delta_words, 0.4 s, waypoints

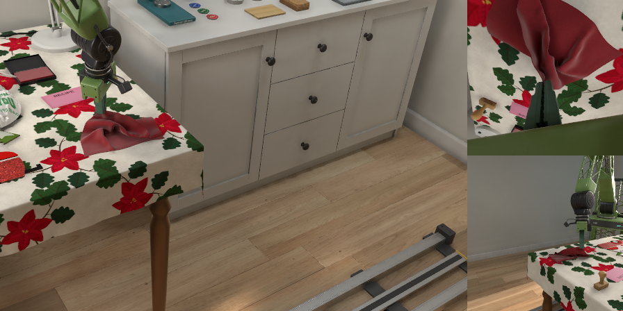R -283 835 1354, -4 98 20, -22 19 -96, 2. Camera 1645, 4 57 82, 100 -8 0

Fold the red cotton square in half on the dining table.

R left 2 up 12 near 33 tipaway 6 ccw 11 close 2
